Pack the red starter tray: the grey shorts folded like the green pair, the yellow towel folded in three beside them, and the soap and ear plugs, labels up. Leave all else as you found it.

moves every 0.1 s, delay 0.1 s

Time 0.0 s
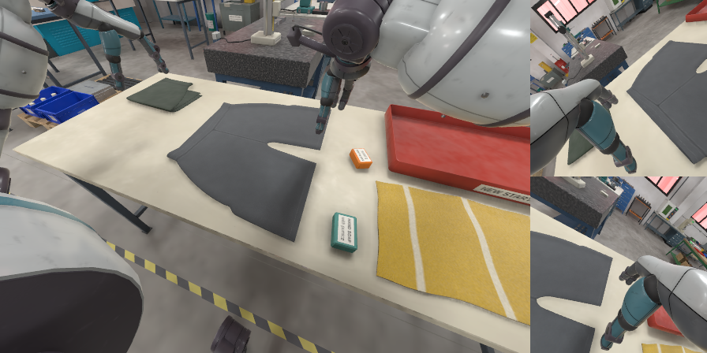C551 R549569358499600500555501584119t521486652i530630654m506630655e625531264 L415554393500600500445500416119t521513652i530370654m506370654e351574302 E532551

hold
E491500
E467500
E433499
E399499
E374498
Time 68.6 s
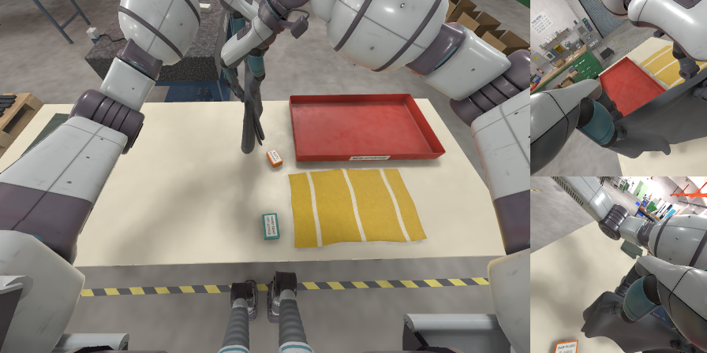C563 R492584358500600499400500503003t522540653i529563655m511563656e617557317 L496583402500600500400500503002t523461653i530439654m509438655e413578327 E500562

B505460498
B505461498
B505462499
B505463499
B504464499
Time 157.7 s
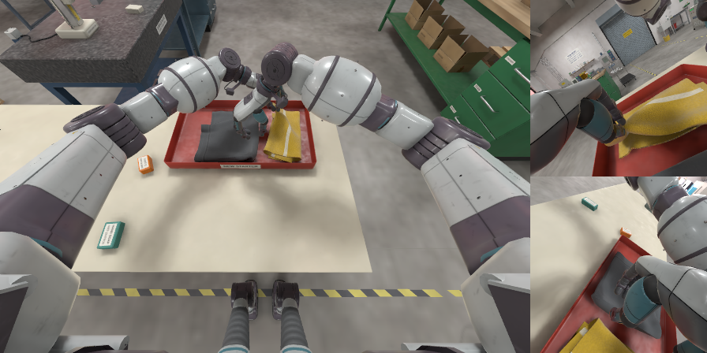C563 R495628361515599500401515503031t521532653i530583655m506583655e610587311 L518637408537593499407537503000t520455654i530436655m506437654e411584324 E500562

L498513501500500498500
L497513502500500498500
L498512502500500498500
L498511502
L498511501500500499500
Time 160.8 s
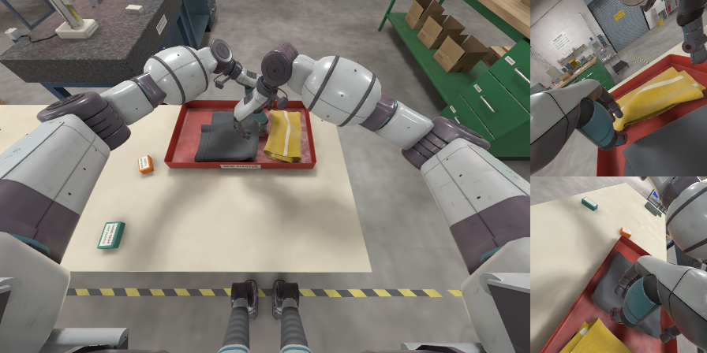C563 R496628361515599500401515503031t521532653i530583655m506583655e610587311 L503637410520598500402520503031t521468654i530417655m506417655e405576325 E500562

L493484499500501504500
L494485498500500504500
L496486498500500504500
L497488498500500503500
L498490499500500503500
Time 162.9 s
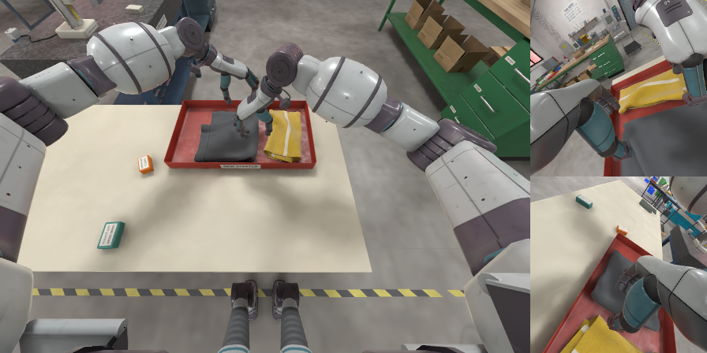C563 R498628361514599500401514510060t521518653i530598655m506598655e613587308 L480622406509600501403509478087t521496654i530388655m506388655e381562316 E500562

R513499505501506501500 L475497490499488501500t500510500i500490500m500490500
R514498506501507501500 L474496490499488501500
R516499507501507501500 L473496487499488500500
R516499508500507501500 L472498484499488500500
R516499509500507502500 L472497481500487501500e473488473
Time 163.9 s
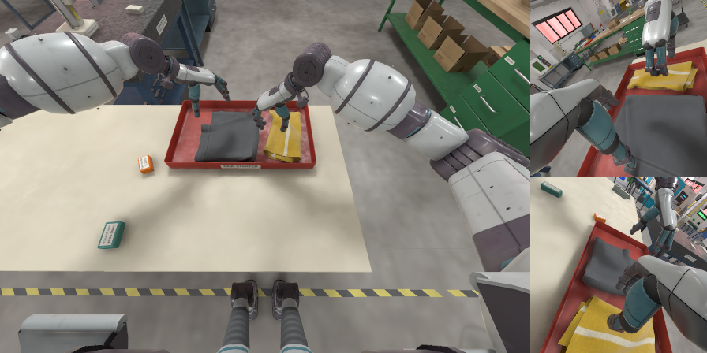C563 R514627369509600498407509535060t521518653i530598655m506598655e625587300 L453619391506600502423506437115t521509653i530375655m506375655e353553292 E500562

R516503518501508501500 L489499475499487501500
R517504519501508502500 L492500475499487501500
R515505519501508502500 L494501474499488501500
R513505519501508501500 L495501474499488501500e489495481
R511505519501507501500 L496502473499487501500e490495483
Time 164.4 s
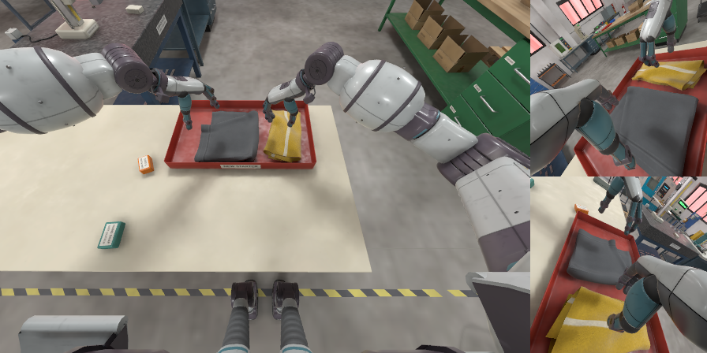C563 R522629378506600499412506548060t521518653i530598655m506598655e628588297 L446618378504600502439504421115t521509653i530375655m506375655e345550279 E500562

R510506518501507501500 L496502473499487501500
R509507516501508501500e502500498 L496503473499488501500
R507505514501508501500 L497502474499488500500
R506507512501507501500 L497502474499488500500
R504511509501507501500 L498504474499489501500
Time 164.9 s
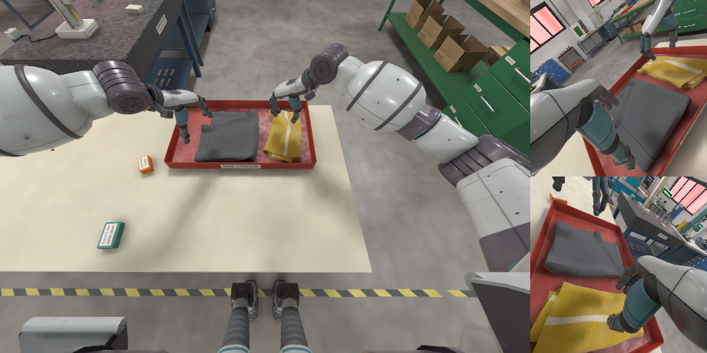C563 R527631387504600499420503560060t521518653i530598655m506598655e628588297 L444619364503600502459503409115t521509653i530375655m506375655e340549270 E500562

R503511509501507501500 L498504475499489501500
R503512508501507501500 L499504476499489501500
R503513507501507502500 L499504477499490501500
R502513506501506502500 L499503478499490501500
R501511505501506501500 L499504479499490501500
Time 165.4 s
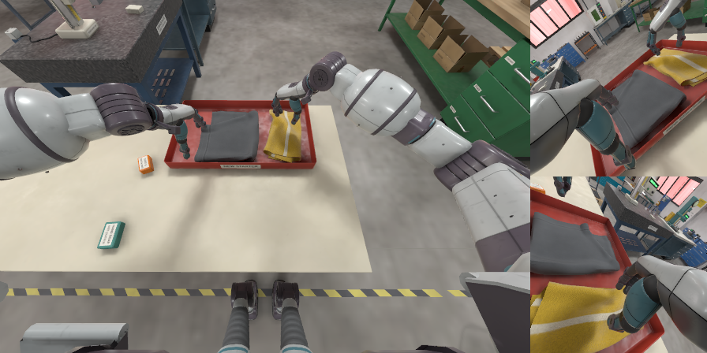C563 R529637391501600499428501569060t521518653i530598655m506598655e627591295 L442621351502600502478502402115t521509653i530375655m506375655e338550264 E500562

R500510504501506501500 L500504480499491501500
R500509504501505501500 L500504482499491501500
R501507503501505500500 L500503484499492501500
R500504501501503500500 L500502490
hold
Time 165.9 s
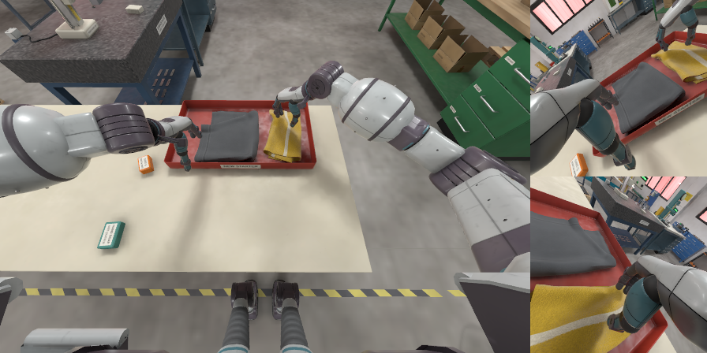C563 R529642393499600500435499576060t521518653i530598655m506598655e627595293 L442623341501600501495501400115t521509653i530375655m506375655e337552262 E500562

R500500500 L500500500
hold
R500501500
R500503500
R500505500
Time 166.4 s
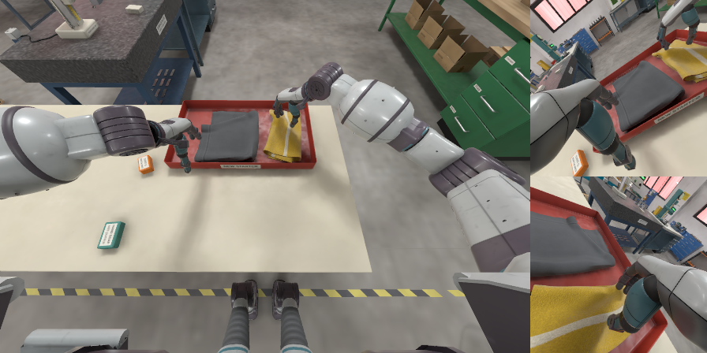C563 R529643393499600501436499577060t521518653i530598655m506598655e627595293 L442623340500600500496500400115t521509653i530375655m506375655e337552262 E500562

R500507500
R500507500 L500500500500499500500
R500508500
R501508501
R501508500
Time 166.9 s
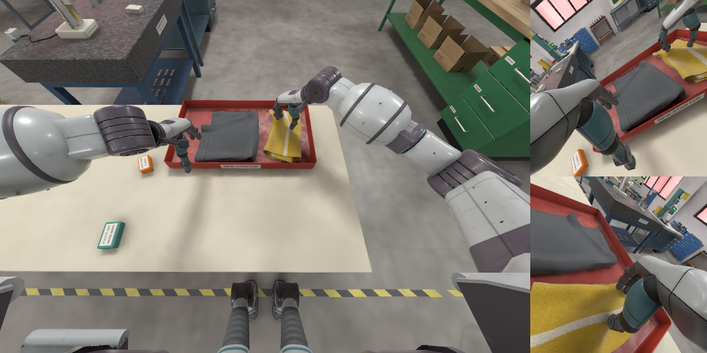C563 R529646393499600501436499576060t521518653i530598655m506598655e626596293 L442623340500600500496500400115t521509653i530375655m506375655e338552263 E500562

R500507500
R500507500
R500507500
hold
hold
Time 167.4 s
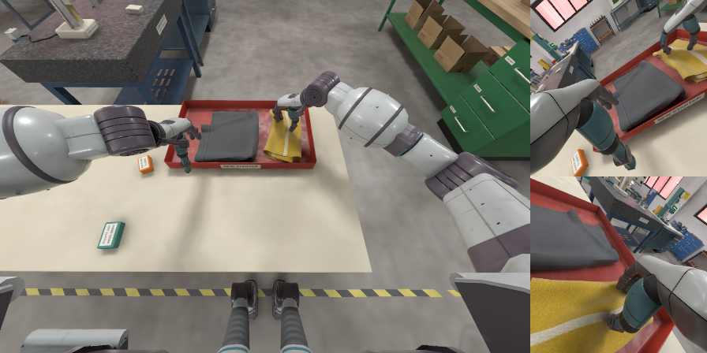C563 R529650394499600501436499577060t521518653i530598655m506598655e626598292 L442623340500600500496500400115t521509653i530375655m506375655e338552263 E500562

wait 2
Rm500501500
R500501500
R500502500
R500503500
hold
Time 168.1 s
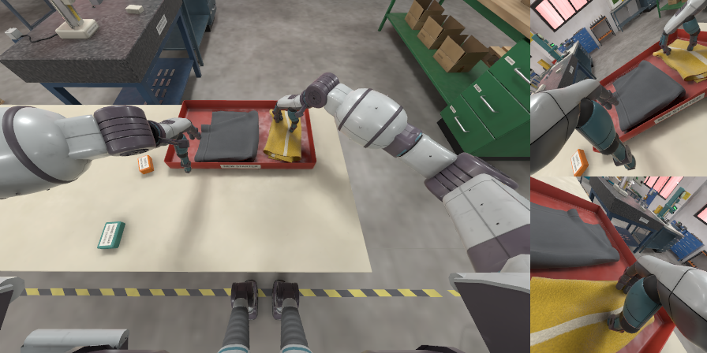C563 R529651393499600501436499577060t521518653i530598655m506598655e625598292 L442623340500600500496500400115t521509653i530375655m506375655e338552263 E500562

R500502500
hold
hold
R500501500
hold
Rt500500501
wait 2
R500495500500501500500t501496500i500504500m500504500
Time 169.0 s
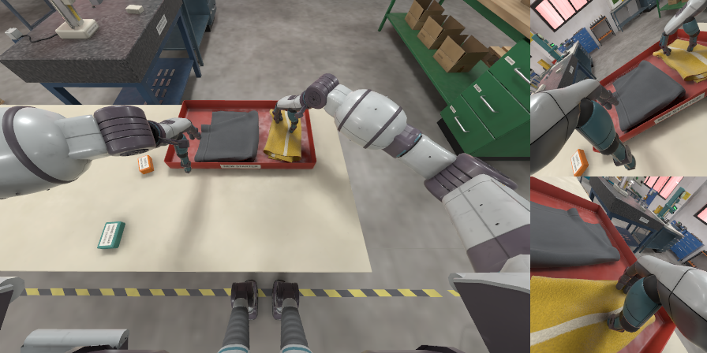C563 R529651393499600501436499577060t521518654i530598655m506598655e625598292 L442623340500600500496500400115t521509653i530375655m506375655e338552263 E500562

R500490500500502500500t501492500i500507500m500509500
R501484500499503500500t501487499i500510500m500513499
R501480500499503500500t500488500i500511500m500512500
R502477499500503500500t499489500i500511500m500510500
R503476497500503500500t499491500i500510500m500508500
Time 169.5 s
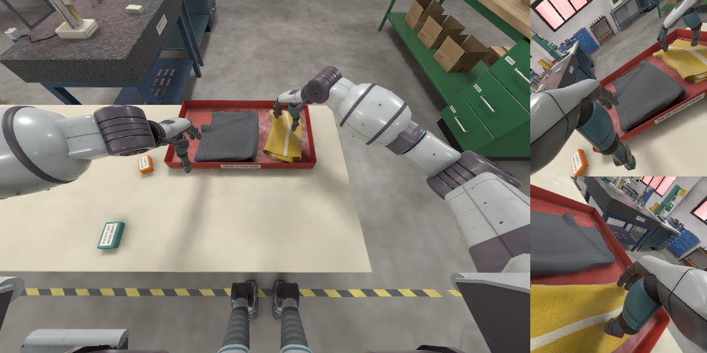C563 R530644393499600501439499579086t522505653i530610655m506612654e626597292 L442623340500600500496500400115t521509653i530375655m506375655e338552263 E500562

R507474494500504500500m500505500
R511473491500504500500
R517473487500504500500
R522473483499504500500
R525474479499504500500
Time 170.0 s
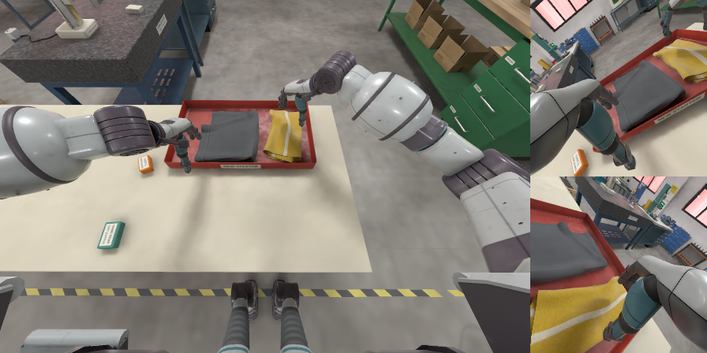C563 R535630389499600501445498583100t521497653i530618655m506618654e632592290 L442623340500600500496500400115t521509653i530375655m506375655e338552262 E500562

R526475477499503500500e527482483
R525479476499503499500
R524481476499504500500
R522484475499504500500
R521485475499504500500
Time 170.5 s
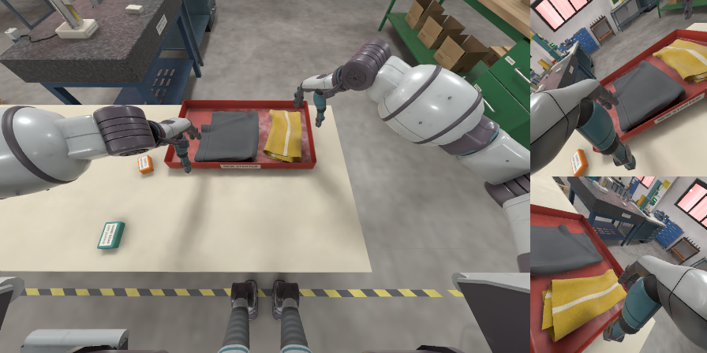C563 R548619376499600501450499587100t521497653i530618655m506618654e645585280 L442623340500600500496500400115t521509653i530375655m506375655e338552262 E500562

R519487474499504500500
R518489474499504500500
R517491475499503500500
R515493476499503500500
R513495478499503499500
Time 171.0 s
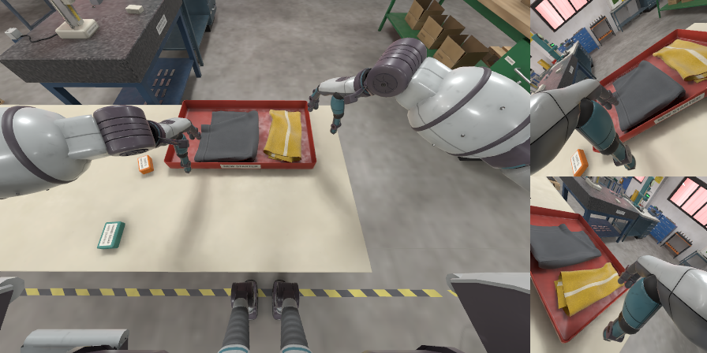C563 R557613363499600500456499590100t521497653i530618655m506618654e655578268 L442623340500600500496500400115t521509653i530375655m506375655e338552262 E500562

R512496481499503499500
R510497485499503500500
R507498488500503500500
R504500493
hold
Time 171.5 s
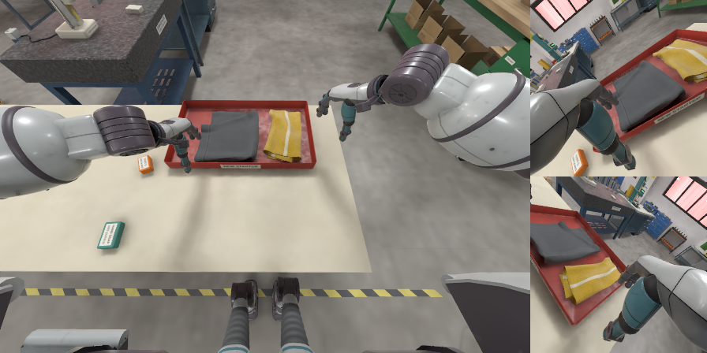C563 R561611354500600500461500592100t521497653i530618655m506618654e660573259 L442623340500600500496500400115t521509653i530375655m506375655e337552263 E500562

R500500500
hold
hold
B498502500
B495506500
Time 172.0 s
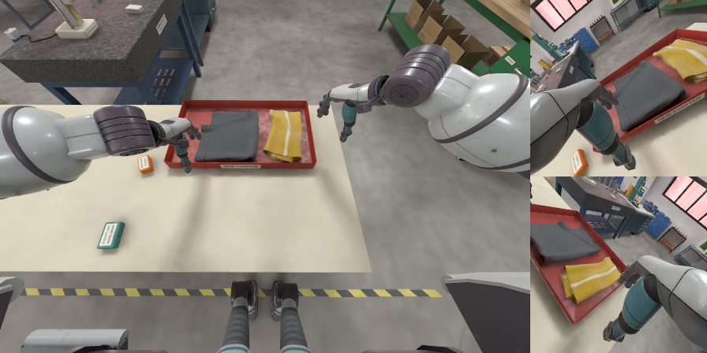C563 R562611354500600500461500592100t521497653i530618655m506618654e661573259 L442623340500600500496500400115t521509653i530375655m506375655e338552262 E500562

B492512500
B488517500
B484521500
B481524500
B479528500
